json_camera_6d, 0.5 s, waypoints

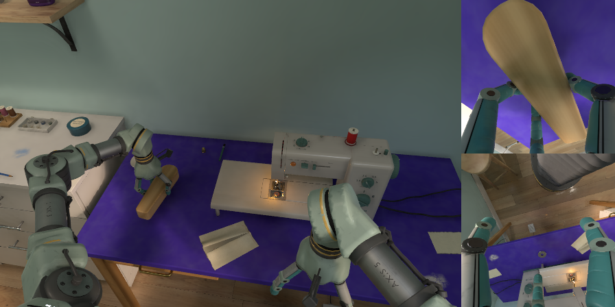R 170 262 647, 5 73 68, -56 -54 63, 142, tips 0 -82 147, 71 41 147, -71 41 147. L -274 125 1170, 4 73 68, 95 18 -25, 54, tips 0 54 146, 20 -17 144, -20 -16 144. Camera 1675, -5 -73 -68
{"right": {"position": [0.170, 0.262, 0.647], "rotation": [-0.827, 0.411, -0.383, -0.560, -0.540, 0.628], "gripper": 0.142, "thumb": [0.000, -0.082, 0.147], "index": [0.071, 0.041, 0.147], "middle": [-0.071, 0.041, 0.147]}, "left": {"position": [-0.274, 0.125, 1.170], "rotation": [0.305, -0.662, 0.684, 0.951, 0.179, -0.251], "gripper": 0.054, "thumb": [0.000, 0.054, 0.146], "index": [0.020, -0.017, 0.144], "middle": [-0.020, -0.016, 0.144]}}

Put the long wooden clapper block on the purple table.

{"right": {"position": [0.170, 0.262, 0.647], "rotation": [-0.827, 0.412, -0.383, -0.560, -0.541, 0.628], "gripper": 0.142, "thumb": [0.000, -0.082, 0.147], "index": [0.071, 0.041, 0.147], "middle": [-0.071, 0.041, 0.147]}, "left": {"position": [-0.291, 0.166, 1.172], "rotation": [0.197, -0.675, 0.711, 0.979, 0.095, -0.181], "gripper": 0.039, "thumb": [0.000, 0.023, 0.141], "index": [0.021, 0.003, 0.140], "middle": [-0.019, 0.004, 0.139]}}
